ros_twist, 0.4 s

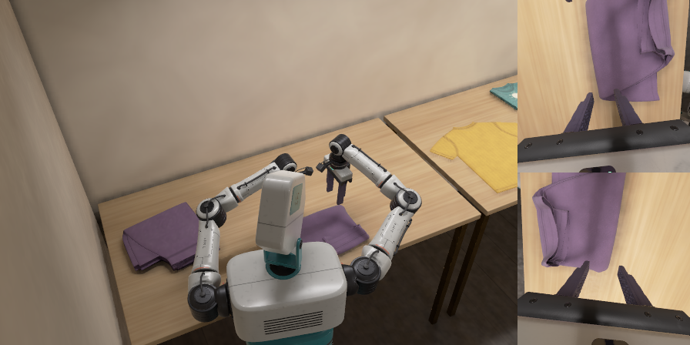R 521 -288 915, 6 2 -100, 96 28 6, 64. L 469 -96 913, 8 -5 -100, -96 -27 -7, 46. Base. Camera -828 147 2278, 75 -8 -66, -16 -99 -6

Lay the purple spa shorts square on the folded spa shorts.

right_twist: {linear: {x: 0.030, y: 0.011, z: -0.080}, angular: {x: -0.06, y: 0.20, z: -0.02}}
right_gripper: {position: 0.046}
left_twist: {linear: {x: 0.033, y: 0.001, z: -0.075}, angular: {x: 0.01, y: 0.24, z: -0.02}}
left_gripper: {position: 0.046}
cmd_vel: {linear: {x: 0.000, y: 0.000}, angular: {z: 0.000}}
